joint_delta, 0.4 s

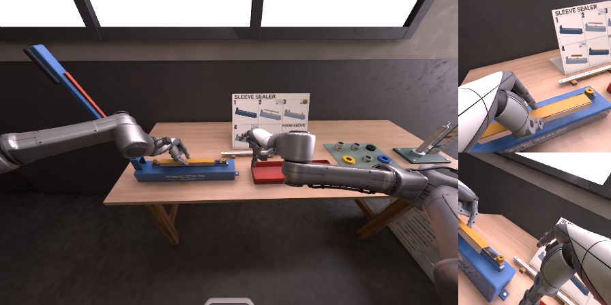R joints 56 57 -63 133 20 -61 80, 606 -69 167, 29 31 -91, 87 31 39, 74, tips 9 -10 133, 17 112 134, 6 47 80, -11 43 72. L joints 64 73 -63 111 -114 46 -108, 607 175 117, 2 -44 -90, -100 -3 0, 7, tips 16 -33 134, 17 -66 135, 7 -48 69, -11 -45 61. Torso joints 705. Base. Head 0 40. Camera 141 0 553, 76 0 -65, 0 -100 0

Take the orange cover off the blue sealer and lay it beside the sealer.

R500500500499500500500499t500500500i500500500m500500500r500500501 L461536514612428518593493t503468486i507533484m500499499r500499500 B500500500
